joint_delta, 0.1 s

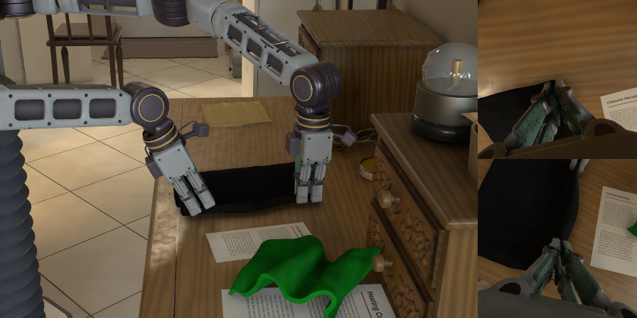R joints 80 -7 -96 64 -104 56 22, 583 274 32, 21 37 -90, 80 -59 -5, 4. L joints 92 41 -116 50 106 -74 -120, 708 457 24, -4 2 -100, 80 -60 -4, 4. Torso joints 259. Camera 1388 -531 627, -60 69 -41, 75 66 0

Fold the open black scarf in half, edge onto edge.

R519499511525503518524498 L535556505577482499520498
